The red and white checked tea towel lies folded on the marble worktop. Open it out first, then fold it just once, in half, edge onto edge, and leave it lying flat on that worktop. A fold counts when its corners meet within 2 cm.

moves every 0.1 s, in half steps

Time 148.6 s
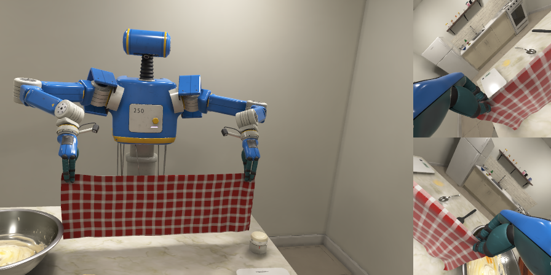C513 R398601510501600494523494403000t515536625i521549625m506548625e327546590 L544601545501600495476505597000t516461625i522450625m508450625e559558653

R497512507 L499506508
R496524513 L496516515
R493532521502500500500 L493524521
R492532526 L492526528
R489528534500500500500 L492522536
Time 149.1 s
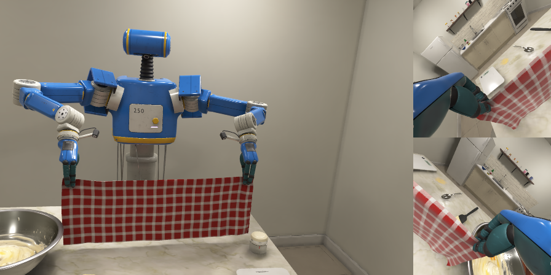C513 R398607514501600495523495403000t515536625i521549625m506548625e325548591 L543606549502600495476505597000t516461625i522450625m508450625e560559656

R489520542498500500500 L489520542498502500500
R488516549 L488516549
R486514553498500498500 L487514555498500500500
R485514555498500498500 L487512555496500499500
R484514553498500498500 L487514555
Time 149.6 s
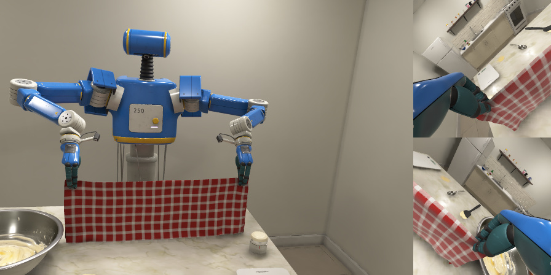C513 R395613526502600493523493403000t515536625i521549625m506548625e318549598 L540612561502600493477508597000t516461625i522450625m508450625e562557667

R486514553498500500500 L487514555498500500500
R485516555498500500500 L487514555
R485516555498500500500 L485516555498500500500
R485520555498500498500e483496523 L485518557
R485522555e483496523 L487522557498500498500e502478538
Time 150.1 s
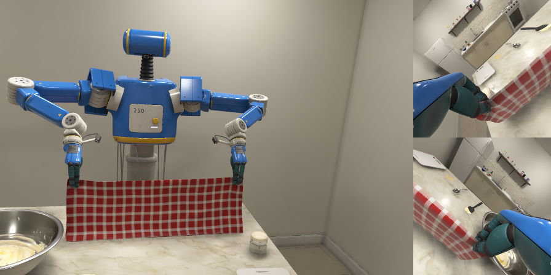C513 R391618539503600491523491403000t515536625i521549625m506548625e312548605 L537616574502600491477509597000t515461625i522450625m508450625e564553678

R484524553498500500500e483500523 L489524555498500498500e501478532
R485530555498500500500 L487530555498500500500
R487536555 L487536555498500500500
R486542553498500500500 L487540555
R484546553 L487546557498500498500
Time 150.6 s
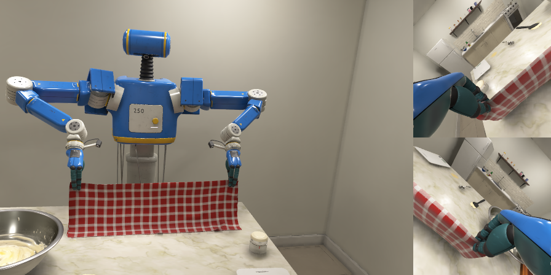C513 R388627553503599489523489403000t515536625i521549625m506548625e308550610 L533625588502599488477512597000t515461625i522451625m508450625e563549687

R485552555498500498500 L487556557
R485558557496500499500 L487564557498500500500
R485564555 L487568555498500500500
R486566553 L488568553
R487564547e497536509 L489566546
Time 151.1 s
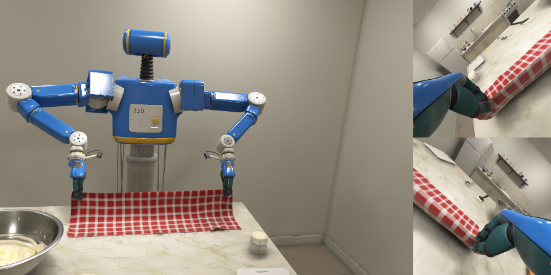C513 R385642567503599487523486404000t515536625i521549625m506548625e305558615 L530642602503599486477514596000t515461625i522451625m508450625e563555693

R489562542e499538508 L491562542
R489556534e499536508 L492556536
R491548530e501534508 L493546530
R492534524e501524506 L496534523
R495526519e501518504 L497526519
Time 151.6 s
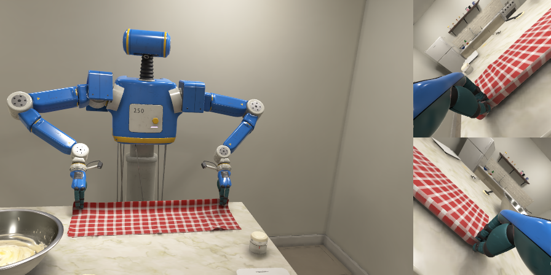C513 R383656575504599487523486404000t515536625i521549625m506548625e305567617 L528656610503599487477514596000t515461625i522451625m508450625e562565697

R496518511 L496518515
R495512509 L497510509
hold
L501500504
hold
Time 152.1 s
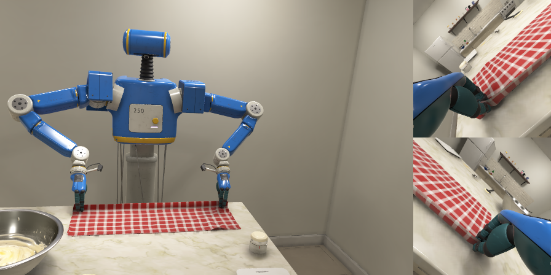C513 R382659577503599487523486404000t515536625i521549625m506548625e305569618 L528659612503599487477514596000t515461625i522450625m508450625e561567698

L500498502
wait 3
Rt504532486i497482491m499494496 Lt504471486i497518491m497508495
Rt502512494i499502499m499508499 Lt501491495i499500498m497496498
Rt500491499i500517501m499519501 Lt500513500i500482500m497482501
Rt500485500i500522500m499523501 Lt500518500i499483499m498483500
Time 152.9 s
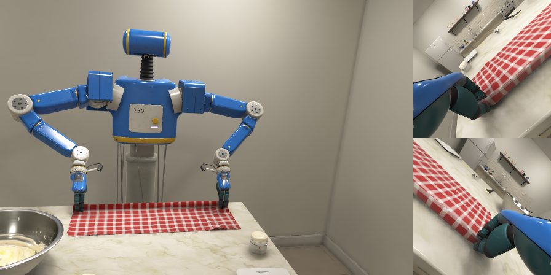C513 R382659577503599487523487404002t515538623i521554625m505555624e305569618 L528659612503599487477514596000t515461623i522446625m506444624e561567698

Rt500480501i499522499m499517501 Lt500522501i499478500m498483501
Rt500489500i499511499 Lt500511500i499489500
Rt500497500i500503500 Lt500503500i500495500m500496500
Li500501500
R500498502
Ri500499500 Lt500499500
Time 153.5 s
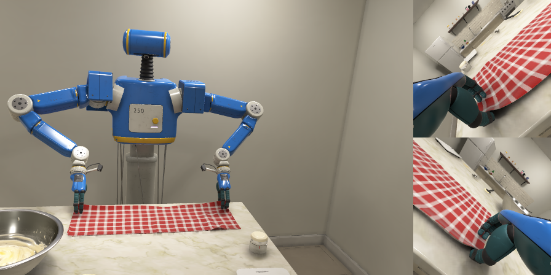C513 R382659577503599487523486404036t515521624i521573625m504572625e305569618 L528659612503599487477514596036t515479624i521428625m504428625e561567698

R498486502 L501490504
R494470503 L501478506
R490454504 L501466508
R489448506 L503458508
R491454506 L508452509
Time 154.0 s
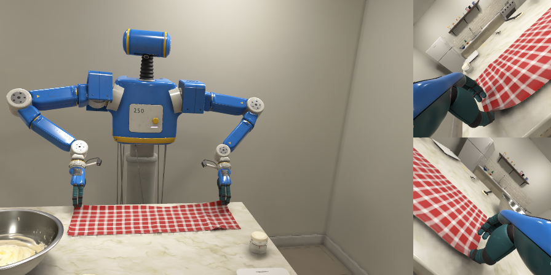C513 R381652577504599487523486404036t515521624i521572625m504572625e303562619 L528653613503599487477514596035t515478624i521428625m504428625e562561699

R492462503t500499500i500501500m500501500 L509448507
R499472492500494500500 L515444504
R507484479502486502500t500498500i500502500m500502500 L522440500502500500500
R514492459503474504500t500498500i500502500m500502500 L532434499504500499500
R519494444505462505500t500498500i500502500 L539428494506500501500
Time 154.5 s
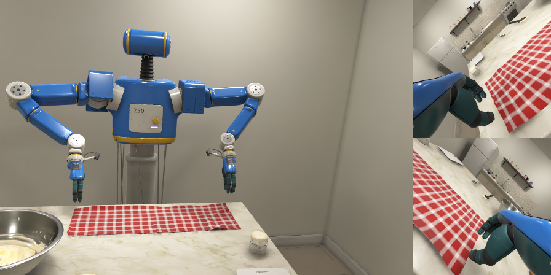C513 R381646575503599488529488405038t515520624i521573625m504574625e303556619 L533641614503599487477513596035t515478624i521428625m504428625e561541698

R522494436507458505500t500497500i500503500m500502500 L545426493507500503500
R522494434505458505500m500502500 L549428492509500503500
R522498436505460505500 L543438493
R522504438505462503500 L536450494506500501500
R523510440504466501500e545482440 L522468496e485472494
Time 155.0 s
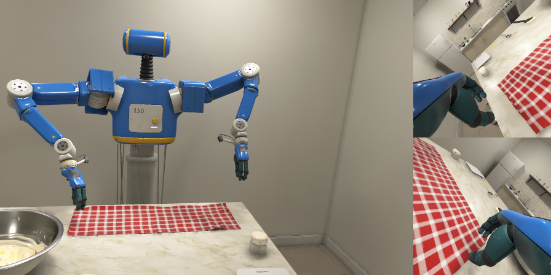C513 R387646556501600495565495424044t515517624i521577625m504577625e309553609 L545623611502600494477506597035t515478624i521428625m504428625e553518696

R523518442504466501500 Le496492503
R522520446504470501500
R519520454504474501500
R516520461504478501500
R512516464502482502500
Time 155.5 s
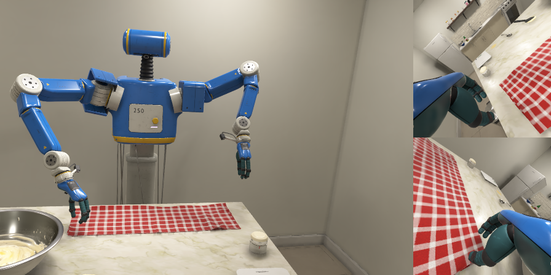C513 R393652543502600500582498443044t515517624i521577625m504577625e328543590 L546621611501600495477505597035t515478624i521428625m504428625e553517696

R505510471501488504500
R500504486
R496500499500498502500
hold
hold
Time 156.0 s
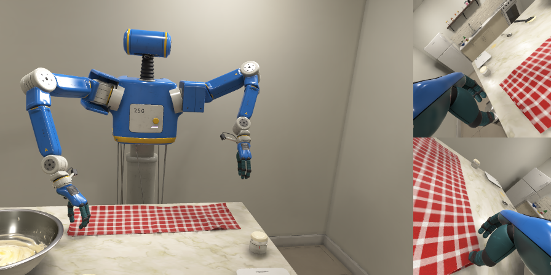C513 R394654539500600500585500448044t515517624i521577625m504577625e341537582 L546621611501600495477505597035t515478624i521428625m504428625e553517696

hold
hold
R500500502
R501500504
hold
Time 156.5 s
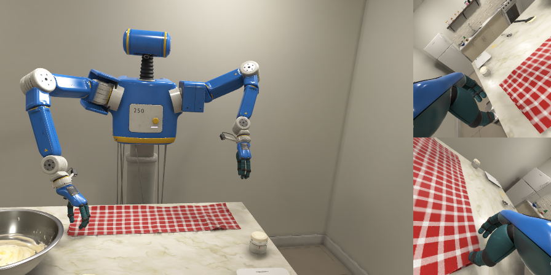C513 R394654539500600500585500448044t515517624i521577625m504577625e341537582 L546621611501600495477505597035t515478624i521428625m504428625e553517696

hold
hold
R499504504
R497510509
R498516511
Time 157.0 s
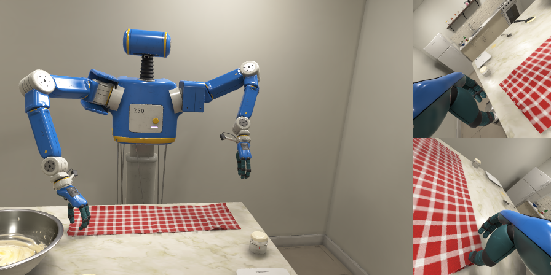C513 R393656540500600500585500448044t515517624i521577625m504577625e340539583 L546621611501600495477505597035t515478624i521428625m504428625e553517696

R498518511
R497516509
R497512509
hold
hold
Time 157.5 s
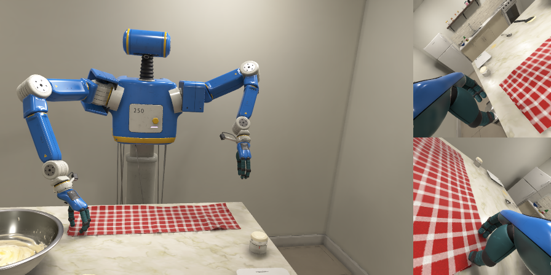C513 R393659541500600500585500448044t515517624i521577625m504577625e337544584 L546621611501600495477505597035t515478624i521428625m504428625e553517696

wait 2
R498498502
R498504502
R498508502
R500508502
R500504502
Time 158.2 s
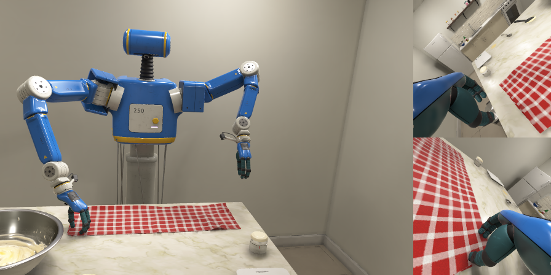C513 R393661541500600500585500448045t515517624i521577625m504576625e336545584 L546621611501600495477505597035t515478624i521428625m504428625e553517696

R498504502500502500500
R498502502
hold
Rt501501500
hold
Rt501507500i500494500m500494500
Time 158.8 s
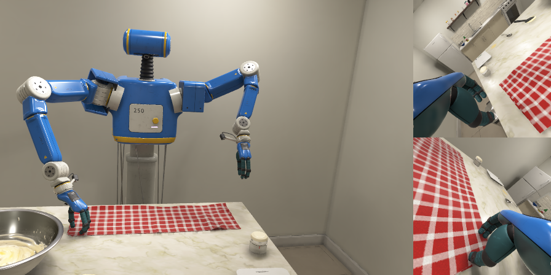C513 R393661541500600500585500447044t515517624i521576625m504576625e336546584 L546621611501600495477505597035t515478624i521428625m504428625e553517696

Rt500513500i500488500m500488500
R498504502i500488500m500488500
Rt500511500m500493500
R496502503t501512497i499492498m500496499
Rt503524492i499484495m500492497
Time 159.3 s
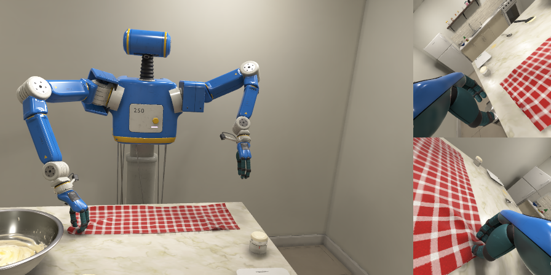C513 R393661541500600500585500447014t515533623i521562624m504564625e336546584 L546621611501600495477505597035t515478624i521428625m504428625e553517696

Rt504532485i499478491m500488495
R498502502t503524488
Rt502518492i499487495m500493498
Rt501515494i499488496m500495499
Rt501512495i499490497
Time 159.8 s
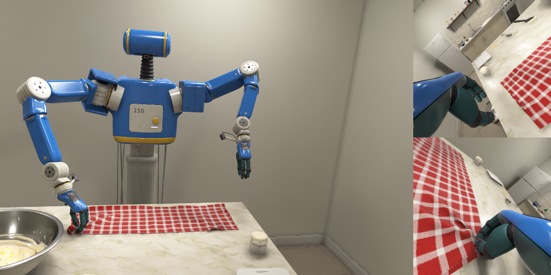C513 R393661541500600500585500447000t516542621i521556624m504558624e335546584 L546621611501600495477505597035t515478624i521428625m504428625e553517696

Rt501508498i500492498m501496500
Rt500504499i500495499m501497500
Rt500502500i500497499m500498500
Rt499500501i500498500m500499500
Rt499500501
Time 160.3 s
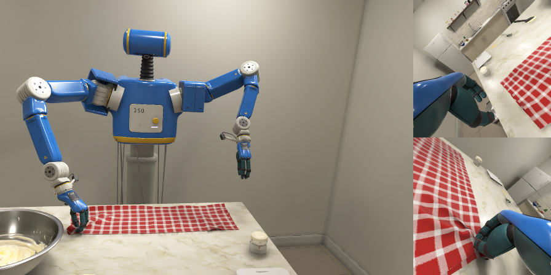C513 R393661541500600500585500447001t516540623i521556624m504557624e335546584 L546621611501600495477505597035t515478624i521428625m504428625e553517696

Rt499498501i500499500
Rt499499500
R498502502t499498500
R501502504t499498501i500501501m500500501
R505502507t499498501
R506502509t499498501
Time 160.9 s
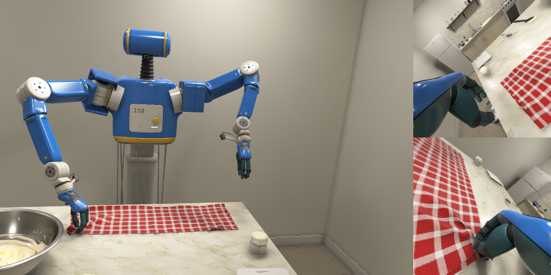C513 R394661541500600500585500447003t515538624i521555625m504556625e335547585 L546621611501600495477505597035t515478624i521428625m504428625e553517696

R506502509
R506502509
R505502507
R505502507t500495500i500505500m500504500
R505502507t500491500i500509500m500509500
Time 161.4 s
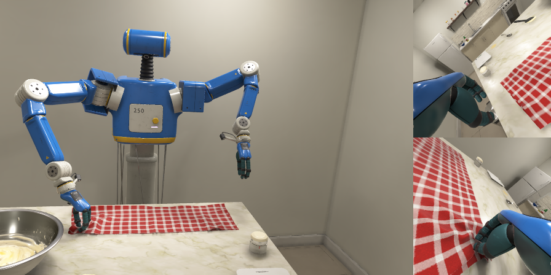C513 R396661543500600500585500447005t515536624i521556625m504557625e332549586 L546621611501600495477505597035t515478624i521428625m504428625e553517696

R505504507t501490500i500511500m500510500
R505502507t501491501i501510501m500509501
R503502508t501493501i501508501m500506501
Rt501495501i501506501m500504501
R501504504t501496501
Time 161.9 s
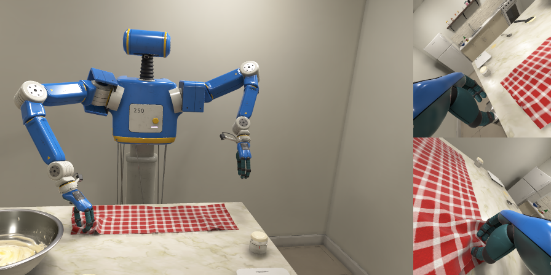C513 R397661544500600500585500447026t515527624i521567625m504568625e331551587 L546621611501600495477505597035t515478624i521428625m504428625e553517696

hold
Rm499502500
Ri500502500m499501500
Rt501500500
Rt501503500i500499500m500499500
Rt501501500i499500500m500501500
Rt501495500i500504500m501504500
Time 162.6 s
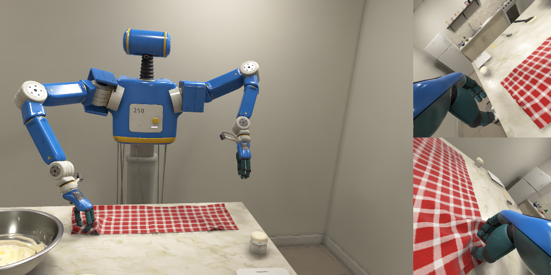C513 R397661544500600500585500447027t515527624i521568625m504569625e331551587 L546621611501600495477505597035t515478624i521428625m504428625e553517696

R498504502t500491500i500507500m501507500
Rt500490500i500508500m500507500
Rt500490500i500507500m500506500
Rt501492501i500506501m500504501
Rt501493501m500503501
